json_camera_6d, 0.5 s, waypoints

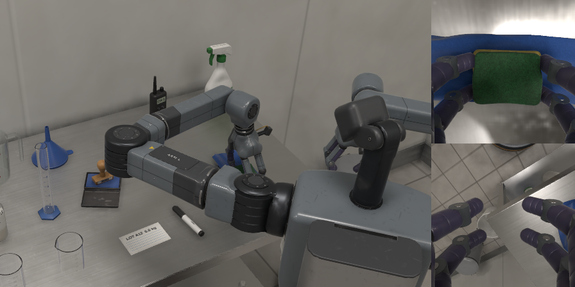R 366 78 1781, -7 79 60, -100 -4 -7, 45, tips 22 -32 176, 22 32 176, -22 32 175, -22 -32 176. L 95 93 2018, 6 75 66, 43 57 -70, 70, tips 22 49 176, 22 -40 176, -22 -42 176, -22 53 176. Camera 1332, 7 -79 -61
{"right": {"position": [0.366, 0.078, 1.781], "rotation": [0.030, 0.606, -0.795, -0.997, -0.040, -0.068], "gripper": 0.045, "thumb": [0.022, -0.032, 0.176], "index": [0.022, 0.032, 0.176], "middle": [-0.022, 0.032, 0.175], "ring": [-0.022, -0.032, 0.176]}, "left": {"position": [0.095, 0.093, 2.018], "rotation": [0.899, -0.325, 0.295, 0.435, 0.573, -0.695], "gripper": 0.070, "thumb": [0.022, 0.049, 0.176], "index": [0.022, -0.040, 0.176], "middle": [-0.022, -0.042, 0.176], "ring": [-0.022, 0.053, 0.176]}}

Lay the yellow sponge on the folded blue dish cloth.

{"right": {"position": [0.366, 0.079, 1.781], "rotation": [0.030, 0.606, -0.795, -0.997, -0.039, -0.068], "gripper": 0.045, "thumb": [0.022, -0.032, 0.176], "index": [0.022, 0.033, 0.176], "middle": [-0.022, 0.032, 0.176], "ring": [-0.022, -0.033, 0.176]}, "left": {"position": [0.095, 0.093, 2.018], "rotation": [0.899, -0.325, 0.294, 0.435, 0.573, -0.695], "gripper": 0.116, "thumb": [0.022, 0.068, 0.176], "index": [0.022, -0.068, 0.176], "middle": [-0.022, -0.068, 0.176], "ring": [-0.022, 0.068, 0.176]}}
